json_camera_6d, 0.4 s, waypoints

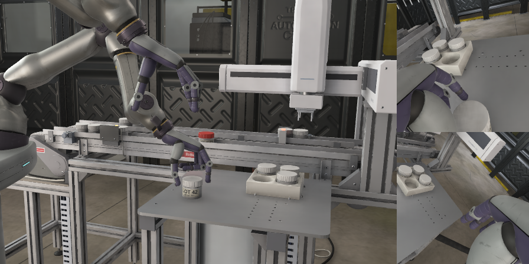R -72 -58 855, -1 98 18, 100 0 9, 106, tips 16 -12 136, 28 115 137, 5 116 138, -18 116 134. L -16 132 1113, 11 98 -14, -96 7 -26, 40, tips 16 -9 137, 26 -93 138, 5 -36 98, -11 -30 88. Camera 378, 1 -98 -18
{"right": {"position": [-0.072, -0.058, 0.855], "rotation": [-0.091, -0.181, 0.979, 0.996, -0.004, 0.091], "gripper": 0.106, "thumb": [0.016, -0.012, 0.136], "index": [0.028, 0.115, 0.137], "middle": [0.005, 0.116, 0.138], "ring": [-0.018, 0.116, 0.134]}, "left": {"position": [-0.016, 0.132, 1.113], "rotation": [0.251, -0.159, -0.955, -0.962, 0.069, -0.264], "gripper": 0.040, "thumb": [0.016, -0.009, 0.137], "index": [0.026, -0.093, 0.138], "middle": [0.005, -0.036, 0.098], "ring": [-0.011, -0.030, 0.088]}}

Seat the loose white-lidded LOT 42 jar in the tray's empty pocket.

{"right": {"position": [-0.072, -0.058, 0.855], "rotation": [-0.091, -0.180, 0.979, 0.996, -0.004, 0.092], "gripper": 0.106, "thumb": [0.016, -0.012, 0.136], "index": [0.028, 0.115, 0.137], "middle": [0.006, 0.116, 0.138], "ring": [-0.018, 0.116, 0.134]}, "left": {"position": [-0.016, 0.133, 1.113], "rotation": [0.251, -0.158, -0.955, -0.962, 0.068, -0.264], "gripper": 0.012, "thumb": [0.017, -0.026, 0.136], "index": [0.025, -0.075, 0.136], "middle": [0.005, -0.034, 0.094], "ring": [-0.011, -0.029, 0.084]}}
